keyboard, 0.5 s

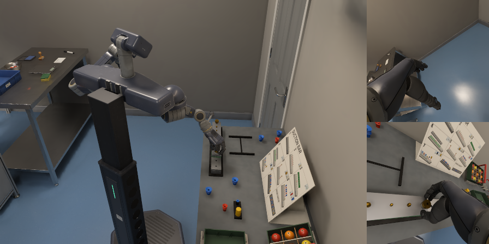R 170 1092 1312, -1 100 1, 84 2 -55, 34, tips 15 22 124, 23 71 125, 6 71 125, -10 40 66, -22 39 59. L -400 839 1808, 0 100 0, -1 0 -100, 96, tips 15 12 123, 21 -106 124, 4 -106 125, -13 -107 122, -28 -104 102. Base. Camera 2023, -1 56 83, 100 2 0

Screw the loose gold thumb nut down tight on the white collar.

R> s2 q36 x1
